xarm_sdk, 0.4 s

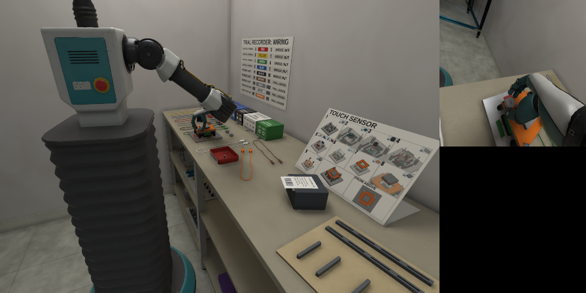R 400 -364 76, 5 7 -100, 57 82 9, 31, tips 13 24 124, 24 70 125, 7 70 125, -10 41 66, -22 39 59. Base. Camera -892 -301 534, 90 -13 -41, -15 -99 -1
arm.set_servo_cartesian([400.4, -363.8, 76.1, 174.9, 0.0, 145.0])
arm.set_gripper_position(278)
arm.move_thumb(13.2, 23.8, 124.3)
arm.move_index(24.0, 69.9, 125.3)
arm.move_middle(6.5, 70.5, 125.2)
arm.move_ring(-9.6, 40.6, 65.5)
arm.move_little(-21.6, 39.0, 59.3)
base.move(0.0, 0.0, 0.0)

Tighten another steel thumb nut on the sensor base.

arm.set_servo_cartesian([401.2, -363.2, 76.3, 175.6, -0.2, 145.0])
arm.set_gripper_position(283)
arm.move_thumb(14.6, 22.4, 124.7)
arm.move_middle(6.5, 70.1, 125.1)
arm.move_ring(-9.6, 40.6, 65.6)
arm.move_little(-21.4, 39.1, 59.4)
base.move(-0.2, 0.0, 0.0)
